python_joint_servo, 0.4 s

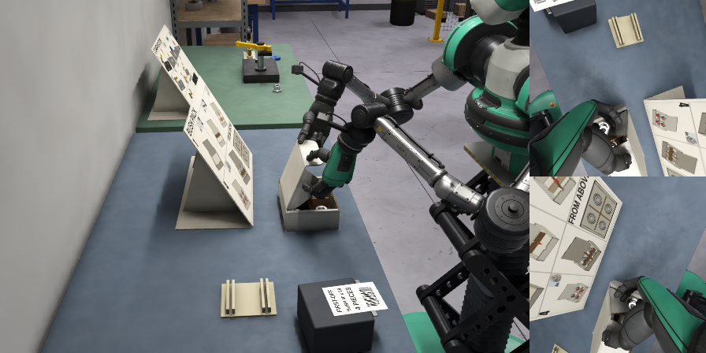R joints 38 29 -27 113 44 -96 148, 531 -94 149, 45 76 -47, 7 -55 -83, 60, tips 16 8 125, 24 84 125, 6 84 125, -10 40 66, -21 39 60. L joints 54 38 -48 112 54 -85 161, 527 56 151, 43 -77 -48, -7 -56 83, 53, tips 13 -10 124, 23 -77 125, 6 -79 125, -10 -41 65, -21 -39 59. Torso joints 287. Base. Camera 712 1135 717, -6 -88 -47, -100 8 -1
right.servo_j([0.670, 0.513, -0.476, 1.966, 0.775, -1.668, 2.591])
right.gripper.move(0.060)
right.move_thumb(0.016, 0.008, 0.125)
right.move_index(0.024, 0.084, 0.125)
right.move_middle(0.006, 0.084, 0.125)
right.move_ring(-0.010, 0.040, 0.066)
right.move_little(-0.021, 0.039, 0.060)
left.servo_j([0.939, 0.670, -0.843, 1.953, 0.946, -1.488, 2.817])
left.gripper.move(0.053)
left.move_thumb(0.013, -0.010, 0.124)
left.move_index(0.023, -0.077, 0.125)
left.move_middle(0.006, -0.079, 0.125)
left.move_ring(-0.010, -0.041, 0.065)
left.move_little(-0.021, -0.039, 0.059)
torso.move(0.287)
base.move(0.000, 0.000, 0.000)

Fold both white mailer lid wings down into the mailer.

right.servo_j([0.637, 0.529, -0.475, 2.003, 0.747, -1.632, 2.590])
right.gripper.move(0.057)
right.move_thumb(0.014, 0.011, 0.125)
right.move_middle(0.006, 0.083, 0.125)
left.servo_j([0.910, 0.690, -0.848, 1.992, 0.900, -1.451, 2.837])
left.gripper.move(0.048)
left.move_thumb(0.015, -0.014, 0.125)
left.move_middle(0.006, -0.077, 0.125)
